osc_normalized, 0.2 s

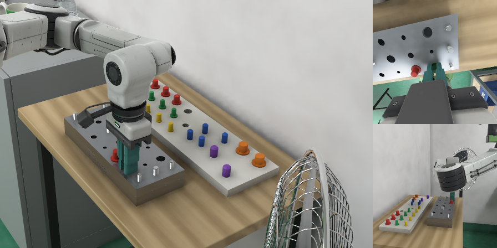R 607 -81 861, -1 0 -100, 0 -100 0, 11. Base. Camera 120 -883 1560, 52 66 -54, 80 -59 5

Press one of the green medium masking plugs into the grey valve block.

[0.000, 0.000, 0.000, 0.000, 0.000, 0.000, 0.39, 0.000, 0.000, 0.000]
